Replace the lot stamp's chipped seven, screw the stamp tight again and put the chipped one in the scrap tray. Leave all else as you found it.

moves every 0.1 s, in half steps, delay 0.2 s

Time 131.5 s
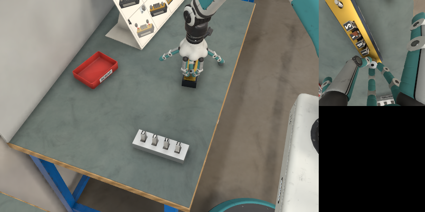C552 R527710457500600500503500400021t500486648i613464629m512517651r488517651l387463629e557567401

hold
hold
Rt500508496m498498499r502498499
R505500487498506498500t500501500m499500500r499500500
R505498489498540500500t500499500m500501500
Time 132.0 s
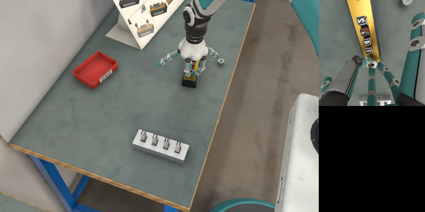C552 R527710457499600500520500402021t500486648i613464629m512516651r488517651l387463629e557567401

R503496492498578500500m501501500r500501500
R503496494498596500500t500501499m501502500r499502500
R504496496500600500500t500502498m502502500r499502500
R504494496500602498500t500499497m503504499r497504499
R502494496500602498500t500497497m502503498r498503498
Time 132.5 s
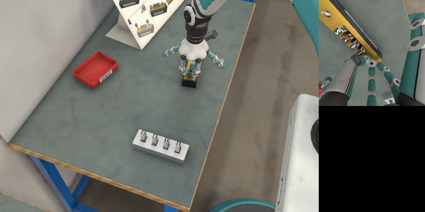C552 R527710456499600500462499407026t500481650i613464629m513517651r487517651l387463629e557566401

R500496496500600500500t500493496m502503497r498503497
R500498498500598500500t500495499m500501497r499501497
R502498498500598500500t500498500m500500498r500500498
R502498498500598500500m499499499
R502498498500600500500
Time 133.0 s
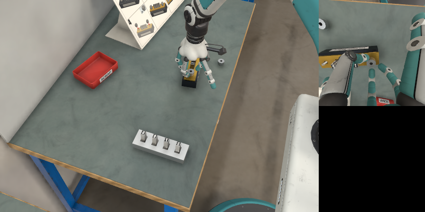C552 R528709456500600500403500477034t500475646i613464629m515520647r485520647l387463629e557566401

R500498498500600500500r501499500
R500498498500598500500
R502498498500598500500
R502498498500600500500
R502498500502600500500
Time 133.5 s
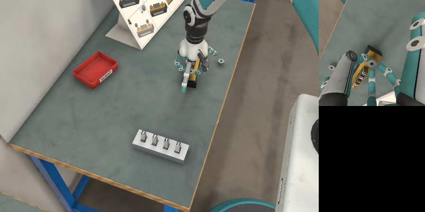C552 R527709455500600500425500566032t500476646i613464629m514519647r486519647l387463629e557566400

R502498500502598500500
R502498498500598502500
R502498498500598502500
R502498498500600500500
R500498498500600500500
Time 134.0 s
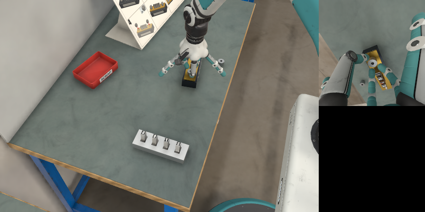C552 R527709456500600500510500600032t500476646i613464629m514519647r486519647l387463629e557566400

R500498498500598500500
R502498498500598500500
R502498498500598500500
R502500498500600500500
R500502498500600500500
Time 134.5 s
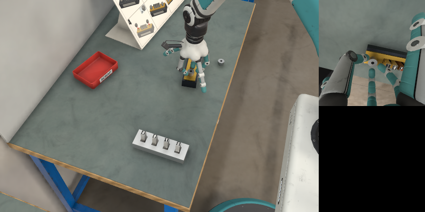C552 R527709456501600500586500550032t500476646i613464629m514519647r486519647l387463629e557566401

R500502498502598500500
R502502498502598500500
R502502498500600500500
R502504500500592500500
R502502500500556500500
